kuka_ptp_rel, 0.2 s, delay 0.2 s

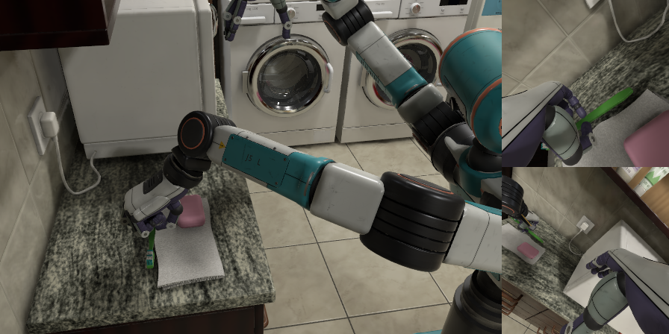R joints 158 53 -83 90 98 -106 38, 518 -274 297, 0 0 -100, 100 0 0, 93, tips 15 -10 122, 21 103 119, 4 105 123, -13 105 119, -28 101 98. L joints 137 11 -111 68 89 -66 60, 750 -8 43, 1 0 -100, -100 -2 -1, 0, tips 18 -36 104, 19 -59 104, 7 -33 72, -8 -28 67, -17 -31 58. Torso joints 113. Camera 679 613 592, -13 -82 -56, -99 16 0

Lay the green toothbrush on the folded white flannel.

L: PTP_REL {A1 -0.27, A2 0.35, A3 -0.30, A4 1.94, A5 -1.08, A6 0.32, A7 1.97}
